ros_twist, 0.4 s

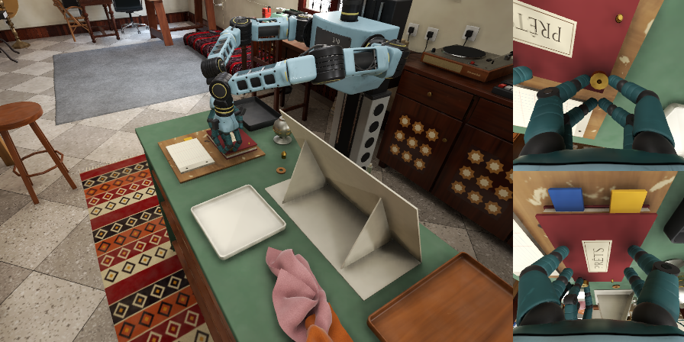R 538 -25 56, -2 40 -92, -100 -4 0, 80, tips 19 -48 131, 19 48 131, -19 48 131, -19 -48 131. L 589 88 52, 1 0 -100, -32 95 0, 22, tips 18 20 131, 19 -19 131, -19 -9 128, -19 7 127. Base. Camera 890 887 621, -36 -70 -62, -89 46 0

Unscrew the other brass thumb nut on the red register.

right_twist: {linear: {x: 0.000, y: 0.000, z: 0.000}, angular: {x: 0.00, y: 0.00, z: 0.00}}
right_gripper: {position: 0.079}
right_thumb: {thumb_x: 0.000, thumb_y: 0.000, thumb_z: 0.000}
right_index: {index_x: 0.000, index_y: 0.000, index_z: 0.000}
right_middle: {middle_x: 0.000, middle_y: 0.000, middle_z: 0.000}
right_ring: {ring_x: 0.000, ring_y: 0.000, ring_z: 0.000}
left_twist: {linear: {x: -0.009, y: -0.038, z: 0.001}, angular: {x: 0.00, y: 0.01, z: -2.21}}
left_gripper: {position: 0.033}
left_thumb: {thumb_x: 0.003, thumb_y: 0.007, thumb_z: 0.000}
left_index: {index_x: 0.000, index_y: -0.008, index_z: 0.000}
left_middle: {middle_x: 0.000, middle_y: -0.029, middle_z: 0.008}
left_ring: {ring_x: 0.000, ring_y: 0.032, ring_z: 0.008}
cmd_vel: {linear: {x: 0.000, y: 0.000}, angular: {z: 0.000}}
